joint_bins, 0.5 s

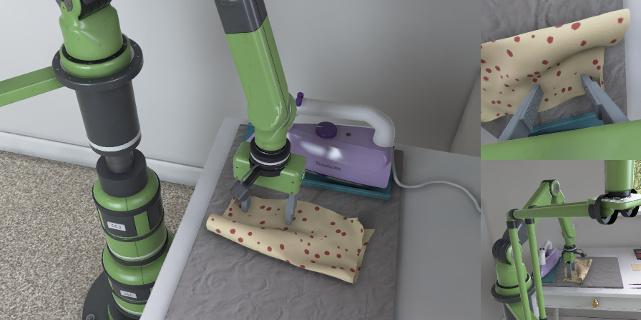R joints -21 53 106 -5 25 66, 377 147 21, 0 1 -100, -79 -62 0, 70. Camera 890 -212 769, -61 36 -70, 51 86 0

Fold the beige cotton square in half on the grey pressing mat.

132 120 129 120 137 127 173
